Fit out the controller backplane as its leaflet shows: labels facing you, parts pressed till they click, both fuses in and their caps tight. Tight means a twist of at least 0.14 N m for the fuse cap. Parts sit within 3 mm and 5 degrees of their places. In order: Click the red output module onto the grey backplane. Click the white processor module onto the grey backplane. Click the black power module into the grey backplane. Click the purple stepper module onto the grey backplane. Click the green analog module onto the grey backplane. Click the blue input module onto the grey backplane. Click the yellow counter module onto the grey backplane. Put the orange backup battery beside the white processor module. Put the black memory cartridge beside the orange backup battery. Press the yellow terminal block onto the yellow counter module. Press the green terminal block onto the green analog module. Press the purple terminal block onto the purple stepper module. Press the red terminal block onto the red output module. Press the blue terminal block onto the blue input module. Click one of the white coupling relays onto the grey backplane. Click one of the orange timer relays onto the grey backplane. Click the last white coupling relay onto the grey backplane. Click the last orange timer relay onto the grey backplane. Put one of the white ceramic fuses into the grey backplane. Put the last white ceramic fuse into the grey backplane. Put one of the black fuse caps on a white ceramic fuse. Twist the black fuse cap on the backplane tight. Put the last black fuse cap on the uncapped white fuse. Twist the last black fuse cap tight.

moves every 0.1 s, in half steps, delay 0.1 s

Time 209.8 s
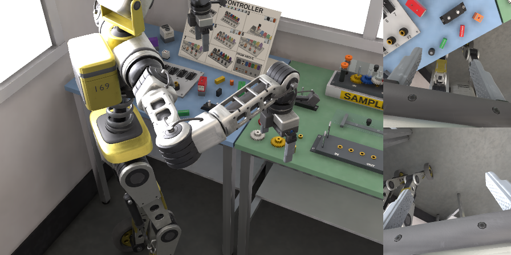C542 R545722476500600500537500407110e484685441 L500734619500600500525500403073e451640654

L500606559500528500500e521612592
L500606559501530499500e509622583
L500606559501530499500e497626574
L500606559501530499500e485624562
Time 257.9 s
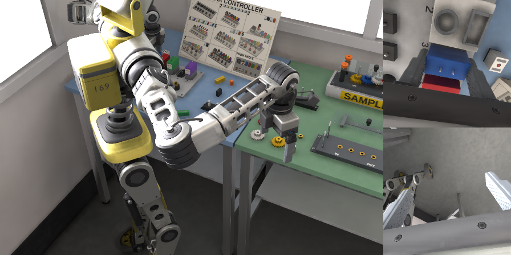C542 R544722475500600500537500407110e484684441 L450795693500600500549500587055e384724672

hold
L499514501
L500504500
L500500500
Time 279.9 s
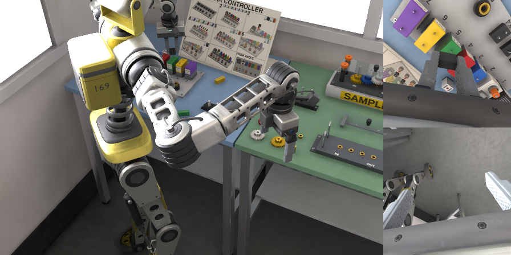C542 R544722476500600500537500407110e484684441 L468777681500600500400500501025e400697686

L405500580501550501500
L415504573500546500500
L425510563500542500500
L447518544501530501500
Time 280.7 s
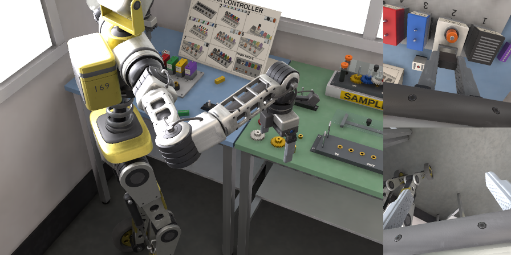C542 R545722476500600500537500407110e484684441 L440782704500600500413500550025e391679680

hold
L503508500
L504516501
L504520501
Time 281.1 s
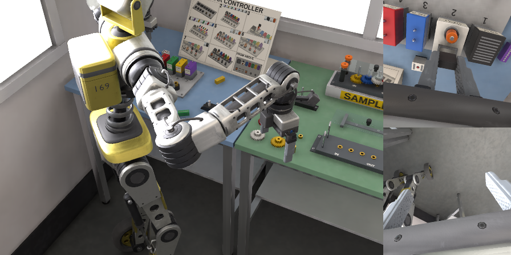C542 R545722476500600500537500407110e484684441 L440783704500600500413500550025e391680680

L501516501
L500514500
L499516499
L499522499
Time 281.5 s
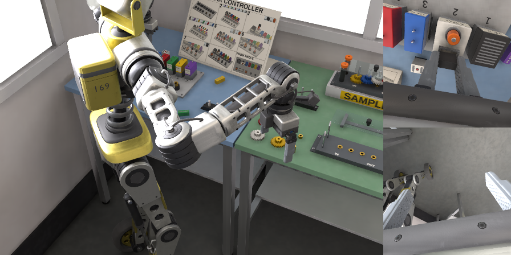C542 R544722475500600500537500407110e484684441 L441785704500600501413500549025e392682681

L499526499
L499528499
L499526499
L499520499
L499514499
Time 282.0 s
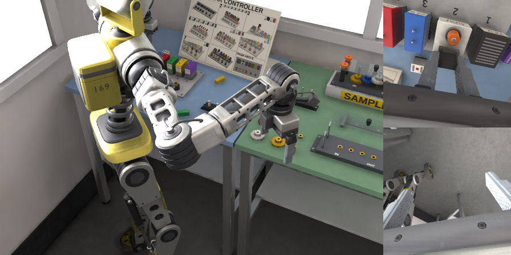C542 R544722475500600500537500407110e484684441 L441785704500600501413500549025e392682681

L499512499
hold
hold
L500504500
L501498499500500500500
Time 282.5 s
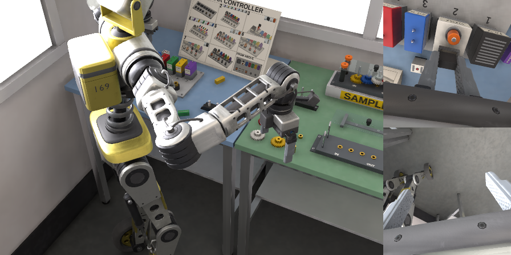C542 R544722475500600500537500407110e484685441 L441785704500600501413500549025e392682681

L501492499
L501486499
L500484500
L500488500
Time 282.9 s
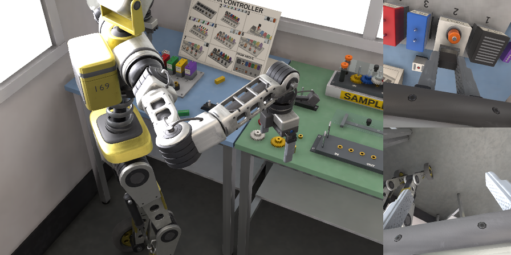C542 R545722476500600500537500407110e484685441 L441783704500600501413500549025e392681680

L500492500
hold
L500498500
hold
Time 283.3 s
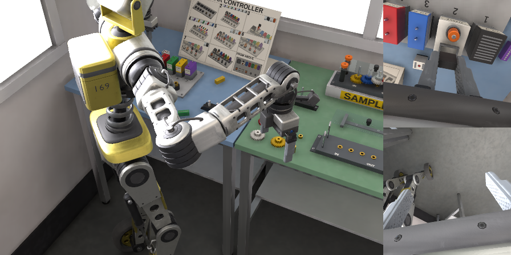C542 R545722476500600500537500407110e484685441 L441781704500600501413500549025e391680680

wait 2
L499508501
L496516501499500501500
L496518501
L499516501
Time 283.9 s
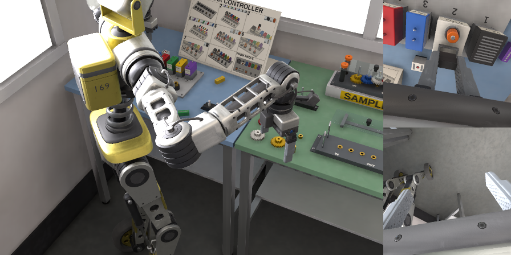C542 R545722476500600500537500407110e484684441 L441783704500600500413500549025e392680680

L500514500
L500512500
L500516500
L500522500
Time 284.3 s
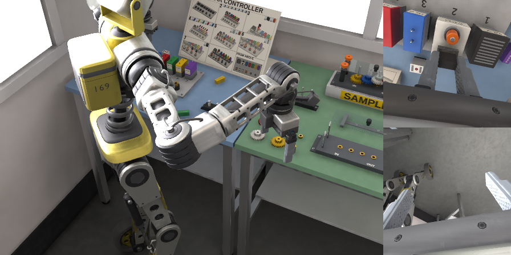C542 R544722475500600500537500407110e484684441 L441785704500600501413500549025e392682681

L499526499
L499532499
hold
L499530499
L499522499
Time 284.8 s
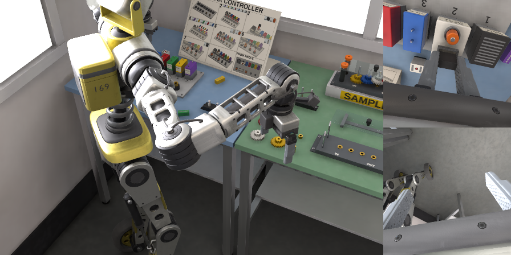C542 R544722475500600500537500407110e484684441 L441785704500600501413500549025e392682681

L499514499
L499512499
hold
hold
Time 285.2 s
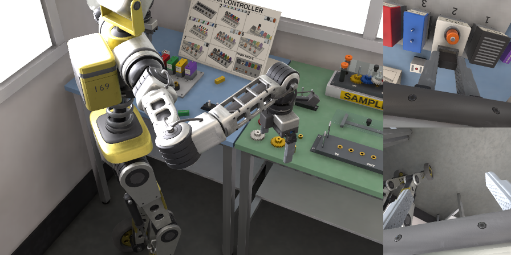C542 R544722475500600500537500407110e484685441 L441785704500600501413500549025e392682681

L500504500
L500496500500500500500
L500490500
L500486500
L500486500
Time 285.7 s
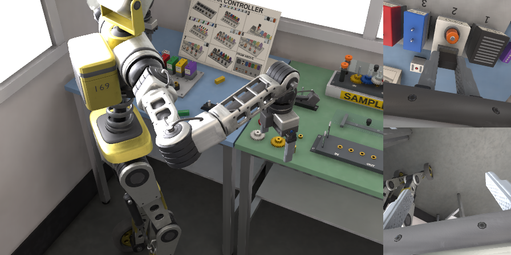C542 R545722476500600500537500407110e484685441 L441784705500600501413500549025e392681681

L500488500
L500492500
L500494500
hold
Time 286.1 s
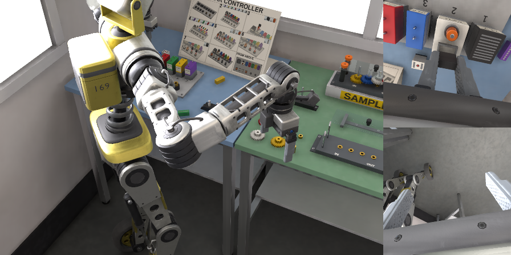C542 R545722476500600500537500407110e484685441 L441782704500600501413500549025e391679680

hold
hold
L500506497
L499512496497500500500
L499516496
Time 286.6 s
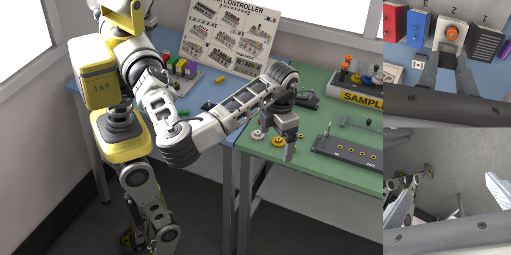C542 R545722476500600500537500407110e484684441 L441781704500600501413500549025e391679680

L500518500
L500518500
L500516500
L500514500
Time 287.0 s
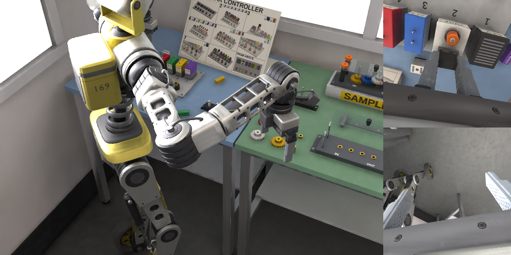C542 R545722476500600500537500407110e484684441 L440785704500600499413500549025e392681681

L500518500
L500522500
L500522500
L500520500
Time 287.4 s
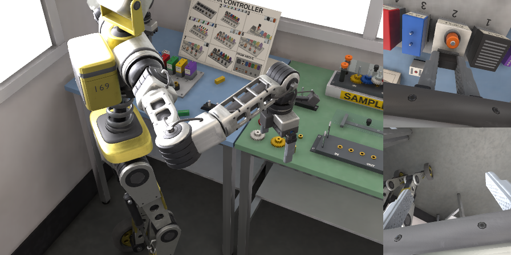C542 R544722475500600500537500407110e484684441 L440787704500600500413500549025e393683681

hold
L500512500
L500506500500502500500
hold
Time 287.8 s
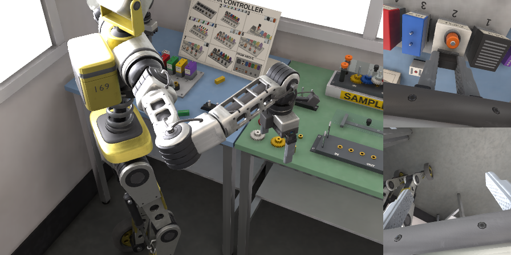C542 R544722475500600500537500407110e484684441 L440787704500600500413500549025e393683681

hold
hold
L500506500500500500514
L500506500500500500510
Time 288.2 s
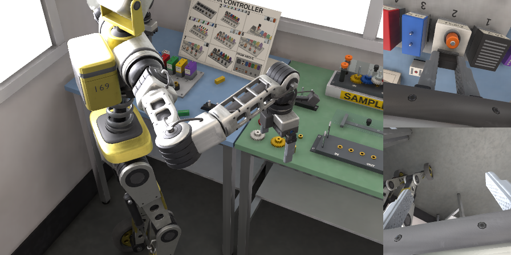C542 R544722475500600500537500407110e484685441 L440787704500600500413500550025e393682681

hold
hold
L501486499
L504462499500498500500
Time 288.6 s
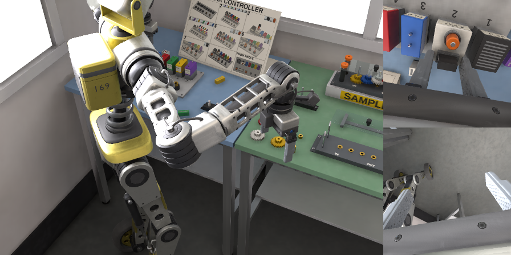C542 R545722476500600500537500407110e484685441 L440787704500600500413500550039e393683682

L518448493500492500526
L537448480500484500500
L562462466500474500500
L587484454499464501500
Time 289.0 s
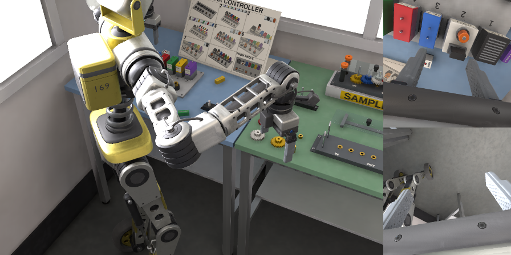C542 R544722476500600500537500407110e484685441 L446777701500600500409500542061e392679680

L602504444497458500500
L608514441500456500500
L609516443500454500500
L609516443500454500500
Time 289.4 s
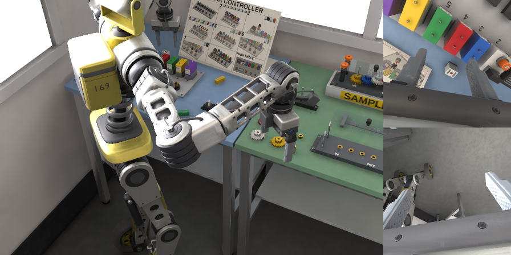C542 R544722476500600500537500407110e484684441 L468778689500600500401500513061e399694685

L609516443501454499500
L609516443501454499500e598600494
L608518441500454500500e606582485
L608518441500454500500
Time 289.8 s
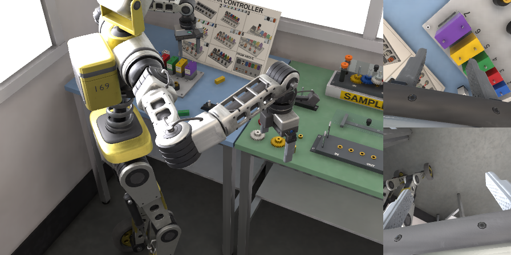C542 R544722476500600500537500407110e484685441 L491781678500600500402500479061e416719687

L605518441500456500500
L598518445500460500500
L582516455501466499500
L560512469501474499500
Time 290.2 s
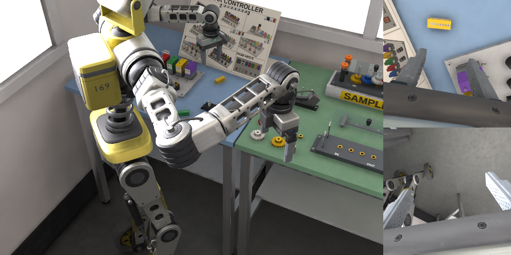C542 R545722476500600500537500407110e484685441 L512785666499600500413499450061e439732680

L534506483501486499500
L513502493
hold
L500502500499500499500
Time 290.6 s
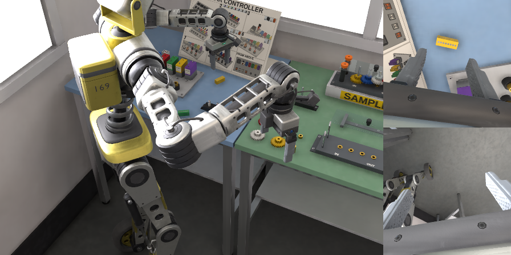C542 R545722476500600500537500407110e484685441 L519786663500600500418500443061e448734676

hold
hold
L499512501
L499528501
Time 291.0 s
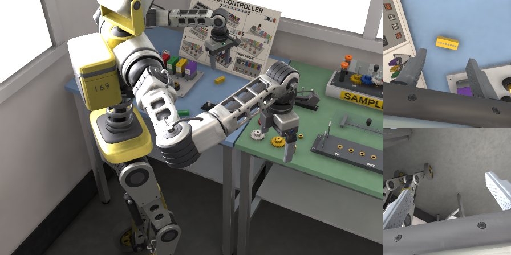C542 R545722476500600500537500407110e484685441 L519786663500600500418500443061e448735676

L500546500
L500558500
L499564501
L500560500500500500500
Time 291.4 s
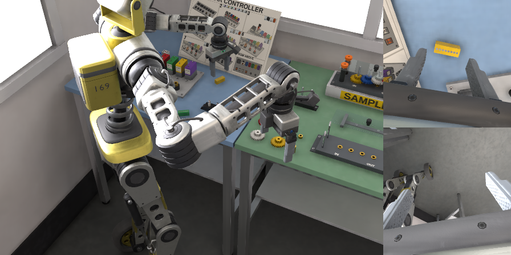C542 R545722476500600500537500407110e484685441 L519797663500600500418500443061e447737674

L500546500
L500532500
L500516500500500500500
L500506500500500500460
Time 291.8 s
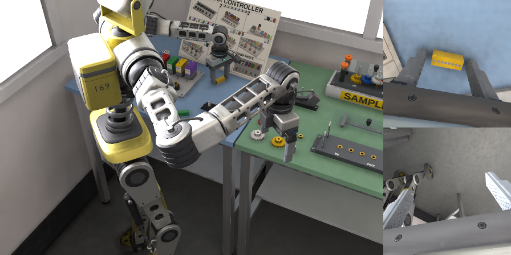C542 R545722476500600500537500407110e484685441 L519806663500600500418500443061e448741672

L500500500500500500460
L500500500500500500460
L500500500500500500490
L499496501500500500490
L496478501500498500490
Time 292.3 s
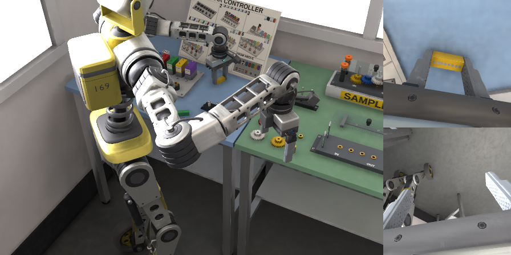C542 R545722476500600500537500407110e484685441 L519806663500600500418500443043e448741672

L490458504500496500500
L467440513500490500500
L445432521500482500500
L423426528500476500500
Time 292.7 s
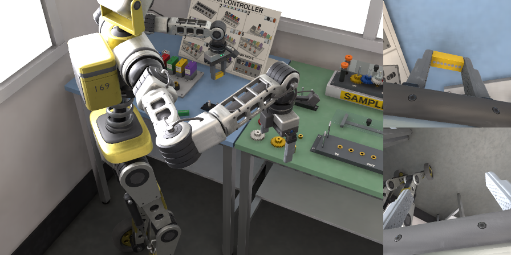C542 R545722476500600500537500407110e484685441 L515798664500600500420500440043e444738675

L412428531499472501500
L405436535499470501500
L402450535499470501500
L406474533499470501500
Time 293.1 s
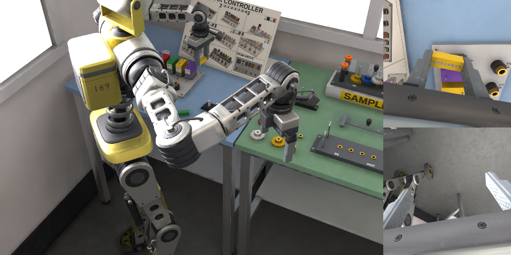C542 R545722476500600500537500407110e484685441 L498783671501600500434501425043e426729683

L416496529499472501500
L440516522500480503500
L466524514501490501500
L486518506500496500500
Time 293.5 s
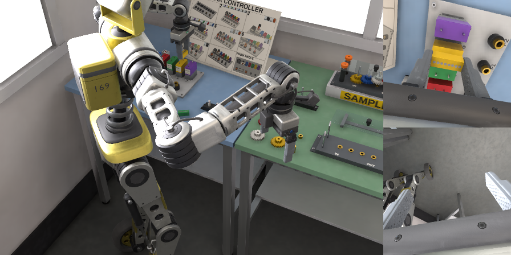C542 R544722476500600500537500407110e484685441 L481781677500600500449500414043e410716686

hold
hold
hold
L500508500
L500518500
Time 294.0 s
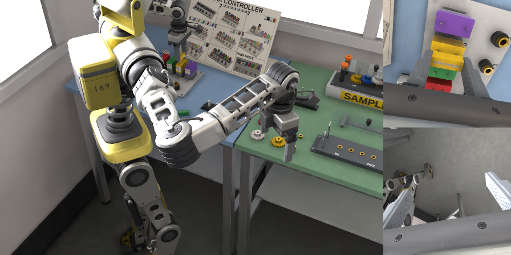C542 R545722476500600500537500407110e484685441 L479783677500600500451500413043e409715686

L499520499
L500518500
L500516500
L500516500
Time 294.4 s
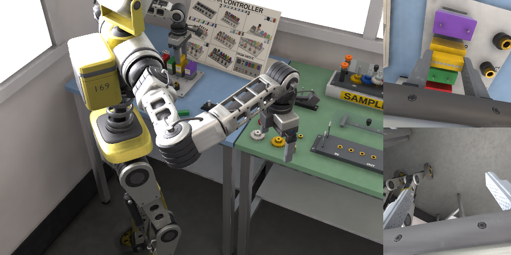C542 R545722476500600500537500407110e484685441 L479787677500600500451500413043e409716686

L500514500
L500516500
hold
hold
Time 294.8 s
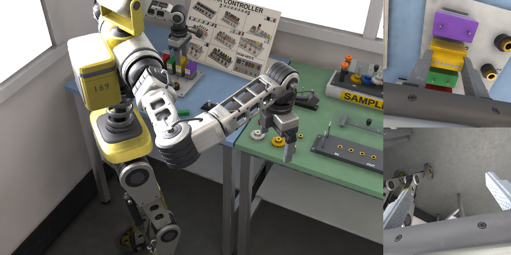C542 R544722475500600500537500407110e484684441 L479788677500600500451500413043e409717686

L499510501
L499504501
L500502500
hold
